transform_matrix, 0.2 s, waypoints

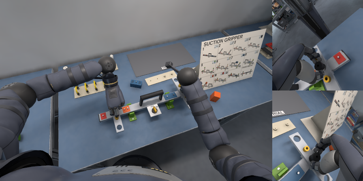R 538 -215 108, 0 0 -100, 72 -69 0, 27, tips 16 25 124, 24 66 124, 6 67 125, -10 41 57, -22 42 52. L 377 143 108, 0 0 -100, 94 35 0, 25, tips 15 -27 124, 24 -67 125, 5 -68 125, -9 -41 57, -22 -41 51. Base. Head 6 57. Camera 121 8 689, 54 6 -84, 10 -99 0
right matrix: 0.689 0.724 0.000 0.538 0.724 -0.689 0.001 -0.215 0.001 0.000 -1.000 0.108; gripper: 0.027; thumb: 0.016 0.025 0.124; index: 0.024 0.066 0.124; middle: 0.006 0.067 0.125; ring: -0.010 0.041 0.057; little: -0.022 0.042 0.052
left matrix: -0.345 0.938 0.000 0.377 0.938 0.345 0.003 0.143 0.003 0.001 -1.000 0.108; gripper: 0.025; thumb: 0.015 -0.027 0.124; index: 0.024 -0.067 0.125; middle: 0.005 -0.068 0.125; ring: -0.009 -0.041 0.057; little: -0.022 -0.041 0.051
base: 0.000 0.000 0.000
head: 0.103 0.994

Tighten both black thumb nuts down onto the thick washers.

right matrix: 0.252 0.968 0.000 0.537 0.968 -0.252 0.001 -0.215 0.001 -0.001 -1.000 0.108; gripper: 0.037; thumb: 0.015 0.019 0.124; index: 0.024 0.071 0.125; middle: 0.006 0.073 0.125; ring: -0.010 0.040 0.061; little: -0.021 0.040 0.055
left matrix: -0.763 0.647 -0.001 0.377 0.647 0.763 0.002 0.142 0.003 0.001 -1.000 0.109; gripper: 0.036; thumb: 0.015 -0.022 0.124; index: 0.024 -0.073 0.125; middle: 0.006 -0.073 0.125; ring: -0.009 -0.040 0.059; little: -0.021 -0.040 0.054
head: 0.102 0.993
